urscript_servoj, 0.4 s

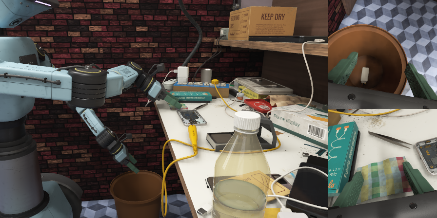R joints 82 9 -88 82 -153 78 82, 626 9 777, 83 -3 -56, -4 -100 0, 72. L joints 28 33 -74 88 -4 -56 -96, 456 188 409, 64 6 -77, 10 -100 0, 85. Torso joints 48. Camera 457 -908 1027, 12 95 -29, 99 -13 0
servoj([1.4243, 0.1586, -1.5348, 1.4350, -2.6753, 1.3542, 1.4270]) # right
rq_move(89) # right
servoj([0.4938, 0.5809, -1.2975, 1.5328, -0.0723, -0.9833, -1.6783]) # left
rq_move(57) # left
set_torso([0.048])

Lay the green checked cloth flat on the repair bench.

servoj([1.4348, 0.1602, -1.5242, 1.4377, -2.6595, 1.3624, 1.4163]) # right
